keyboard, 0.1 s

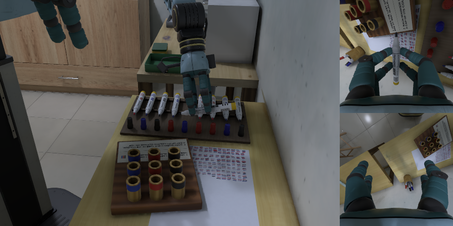R -151 103 293, 0 100 0, 55 0 84, 112, tips 19 -66 131, 19 66 131, -19 66 131, -19 -66 131. L 74 373 645, 13 85 -51, 22 47 85, 11, tips 19 13 131, 19 -14 131, -19 -14 131, -19 13 131. Base. Camera 1241, 0 51 86, 100 0 0

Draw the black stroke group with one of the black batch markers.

L> d2 f1 s15 k2 e7 l5 x11
